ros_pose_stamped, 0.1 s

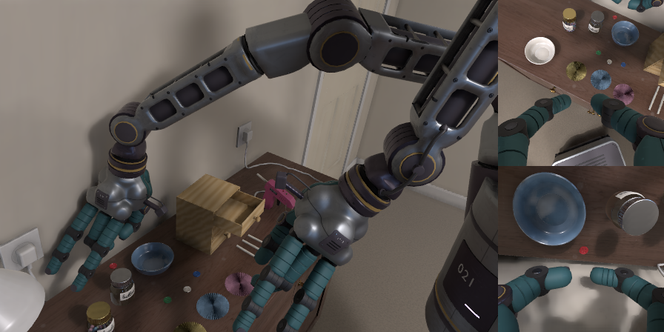R 936 -326 80, 17 -5 -98, 60 80 6, 26, tips 0 -29 208, 37 164 207, 0 26 211, -37 164 206. L 630 -47 246, 51 -21 -83, -32 -95 4, 32, tips 0 31 232, 37 -162 209, 0 -29 235, -37 -162 209. Camera 822 487 799, -22 -83 -51, -98 19 10
right_pose: {position: {x: 0.9355, y: -0.3261, z: 0.0797}, orientation: {x: 0.315, y: 0.945, z: 0.003, w: 0.087}}
right_gripper: {position: 0.0264}
right_thumb: {thumb_x: 0.0000, thumb_y: -0.0286, thumb_z: 0.2079}
right_index: {index_x: 0.0368, index_y: 0.1641, index_z: 0.2068}
right_middle: {middle_x: 0.0000, middle_y: 0.0261, middle_z: 0.2105}
right_ring: {ring_x: -0.0368, ring_y: 0.1642, ring_z: 0.2063}
left_pose: {position: {x: 0.6295, y: -0.0468, z: 0.2465}, orientation: {x: 0.945, y: -0.150, z: 0.282, w: 0.067}}
left_gripper: {position: 0.0317}
left_thumb: {thumb_x: 0.0000, thumb_y: 0.0312, thumb_z: 0.2321}
left_index: {index_x: 0.0368, index_y: -0.1615, index_z: 0.2091}
left_middle: {middle_x: 0.0000, middle_y: -0.0288, middle_z: 0.2346}
left_ring: {ring_x: -0.0368, ring_y: -0.1615, ring_z: 0.2091}

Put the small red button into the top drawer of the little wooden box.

right_pose: {position: {x: 0.9411, y: -0.3232, z: 0.0738}, orientation: {x: 0.312, y: 0.946, z: 0.004, w: 0.092}}
right_gripper: {position: 0.0263}
right_thumb: {thumb_x: 0.0000, thumb_y: -0.0284, thumb_z: 0.2077}
right_index: {index_x: 0.0369, index_y: 0.1641, index_z: 0.2069}
right_middle: {middle_x: 0.0000, middle_y: 0.0266, middle_z: 0.2107}
right_ring: {ring_x: -0.0369, ring_y: 0.1641, ring_z: 0.2060}
left_pose: {position: {x: 0.6291, y: -0.0469, z: 0.2467}, orientation: {x: 0.945, y: -0.150, z: 0.282, w: 0.067}}
left_gripper: {position: 0.0315}
left_thumb: {thumb_x: 0.0000, thumb_y: 0.0313, thumb_z: 0.2321}
left_index: {index_x: 0.0369, index_y: -0.1652, index_z: 0.2056}
left_middle: {middle_x: 0.0000, middle_y: -0.0284, middle_z: 0.2350}
left_ring: {ring_x: -0.0369, ring_y: -0.1652, ring_z: 0.2056}
